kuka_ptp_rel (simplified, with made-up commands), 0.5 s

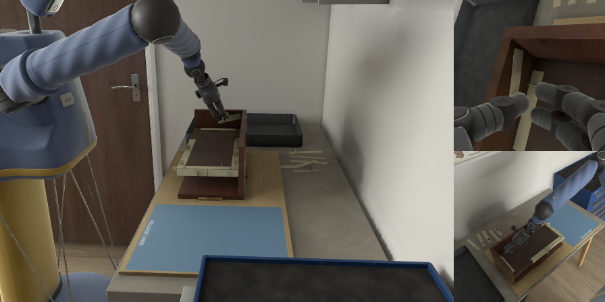R joints 114 21 -106 120 -43 -10 -86, 681 202 209, 33 54 -77, 20 -84 -50, 3, tips 0 -12 173, 15 15 175, -15 12 175. Torso joints 609. Base. Camera 815 -1462 649, -6 94 -34, 100 7 0

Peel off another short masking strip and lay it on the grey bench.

PTP_REL {A1 1.78, A2 -1.68, A3 -1.64, A4 -2.43, A5 0.48, A6 6.00, A7 -19.03}
GRIP(16.3)
SET_thumb({thumb_x 0.0, thumb_y -7.0, thumb_z 3.7})
SET_index({index_x 0.0, index_y 2.7, index_z 2.8})
SET_middle({middle_x 0.0, middle_y 5.7, middle_z 2.2})
